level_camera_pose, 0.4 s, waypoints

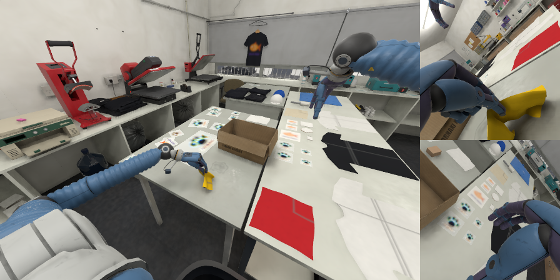R 438 219 559, 0 100 0, 49 0 87, 116, tips 15 -27 139, 23 111 142, 6 111 142, -11 112 137. L -36 568 553, 53 85 -2, -85 53 3, 0, tips 16 -36 144, 15 -50 144, 6 -36 68, -9 -36 58. Camera 648, 0 54 84, 100 1 0
R609555390500600500549500587116t500500500i500500500m500500500r500500500 L491642388553585498415553503000t500500500i500500500m500500500r500500500

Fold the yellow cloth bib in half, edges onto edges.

L482642393557582494418557509000t502467493i506532481m500499498
